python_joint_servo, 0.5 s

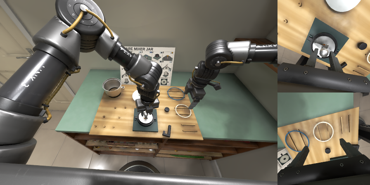R joints 108 36 -116 111 -71 9 72, 495 -267 145, 0 0 -100, -100 -1 0, 96. L joints 112 -11 -124 106 -48 12 -140, 417 -23 102, -1 0 -100, 28 -96 0, 35. Torso joints 808. Base. Camera 127 4 620, 65 3 -76, 5 -100 0
right.servo_j([1.886, 0.630, -2.023, 1.932, -1.237, 0.150, 1.263])
right.gripper.move(0.096)
left.servo_j([1.949, -0.184, -2.172, 1.842, -0.833, 0.201, -2.445])
left.gripper.move(0.035)
torso.move(0.808)
base.move(0.000, 0.000, 0.000)

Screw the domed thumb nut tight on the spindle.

right.servo_j([1.883, 0.630, -2.023, 1.931, -1.236, 0.149, 1.262])
left.servo_j([1.855, -0.134, -2.045, 1.825, -1.008, 0.150, -1.289])
torso.move(0.809)
